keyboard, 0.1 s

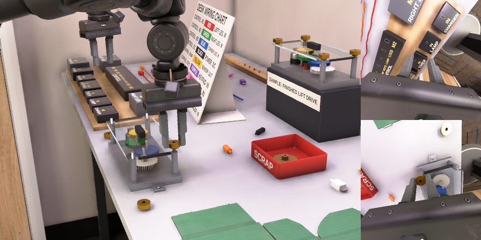R -27 379 906, 1 100 0, -96 1 -27, 23. L -240 318 1390, 0 100 0, -81 0 -59, 35. Base. Camera 1272, -1 35 94, 100 3 0

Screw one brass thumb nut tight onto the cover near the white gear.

R> e11 x5
